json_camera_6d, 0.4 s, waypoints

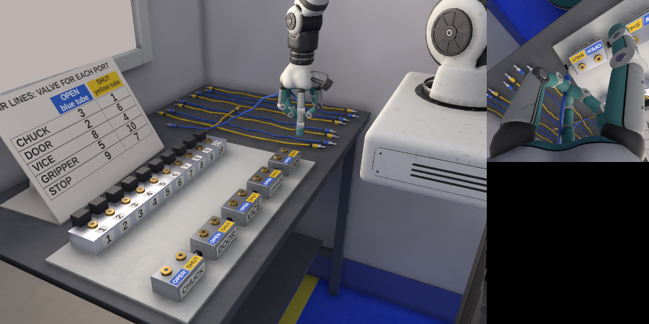R 146 -117 1152, 1 88 47, -93 -17 33, 0, tips 0 -8 133, 90 -29 145, 4 2 130, -5 8 131, -97 -31 142. Base. Camera 1442, -1 -88 -47
{"arm": {"position": [0.146, -0.117, 1.152], "rotation": [-0.370, 0.439, -0.819, -0.929, -0.169, 0.329], "gripper": 0.000, "thumb": [0.000, -0.008, 0.133], "index": [0.090, -0.029, 0.145], "middle": [0.004, 0.002, 0.130], "ring": [-0.005, 0.008, 0.131], "little": [-0.097, -0.031, 0.142]}, "base": [0.000, 0.000, 0.000]}

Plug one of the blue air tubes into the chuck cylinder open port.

{"arm": {"position": [0.137, -0.207, 1.087], "rotation": [-0.075, 0.472, -0.879, -0.997, -0.030, 0.069], "gripper": 0.000, "thumb": [0.000, 0.008, 0.118], "index": [0.089, -0.029, 0.145], "middle": [-0.004, -0.006, 0.120], "ring": [0.003, -0.004, 0.121], "little": [-0.100, -0.033, 0.140]}, "base": [0.000, 0.000, -0.001]}
